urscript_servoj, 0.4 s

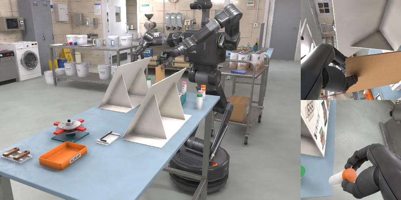R joints 50 78 -38 134 -120 85 -120, 387 -327 1042, 0 0 -100, 98 -18 0, 23, tips 15 28 124, 24 65 125, 6 66 126, -10 43 56, -22 42 51. L joints 130 20 -146 98 -1 -17 78, 623 73 1101, 78 13 -61, -25 96 -11, 0, tips 15 -40 124, 23 -51 126, 6 -52 125, -10 -43 56, -22 -41 51. Torso joints 328. Base. Camera 1825 1023 1380, -72 -62 -30, -65 76 -1
servoj([0.8659, 1.3698, -0.6708, 2.3338, -2.1003, 1.4769, -2.0947]) # right
rq_move(194) # right
set_thumb([0.015, 0.028, 0.124]) # right
set_index([0.024, 0.065, 0.125]) # right
set_middle([0.006, 0.066, 0.126]) # right
set_ring([-0.010, 0.043, 0.056]) # right
set_little([-0.022, 0.042, 0.051]) # right
servoj([2.2696, 0.3428, -2.5399, 1.7152, -0.0093, -0.3012, 1.3602]) # left
rq_move(255) # left
set_thumb([0.015, -0.040, 0.124]) # left
set_index([0.023, -0.051, 0.126]) # left
set_middle([0.006, -0.052, 0.125]) # left
set_ring([-0.010, -0.043, 0.056]) # left
set_little([-0.022, -0.041, 0.051]) # left
set_torso([0.328])
set_base([0.000, 0.000, 0.0000])

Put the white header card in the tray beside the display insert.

servoj([0.8672, 1.3682, -0.6706, 2.3346, -2.1010, 1.4794, -2.0941]) # right
rq_move(233) # right
set_thumb([0.016, 0.045, 0.119]) # right
set_index([0.023, 0.058, 0.123]) # right
set_middle([0.006, 0.056, 0.122]) # right
set_ring([-0.010, 0.042, 0.056]) # right
servoj([2.3249, 0.4650, -2.4938, 1.9712, 0.1938, -0.5059, 1.1513]) # left
set_thumb([0.019, -0.063, 0.114]) # left
set_index([0.020, -0.038, 0.120]) # left
set_middle([0.005, -0.043, 0.120]) # left
set_little([-0.021, -0.041, 0.052]) # left
set_base([0.000, 0.000, -0.0002])
